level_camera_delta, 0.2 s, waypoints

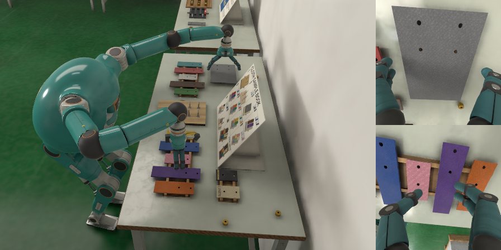R -31 896 864, 0 100 0, 14 0 -99, 63, tips 0 -40 145, 12 39 147, -12 39 147. L 221 927 1635, 0 100 0, 100 0 -6, 126, tips 0 91 135, 12 -90 136, -12 -90 136. Base. Camera 1813, 1 64 77, 100 -1 0

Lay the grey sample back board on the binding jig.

R499502483500516500498t500501500i500500500m500499500 L500500500t500500500i500501500m500500500
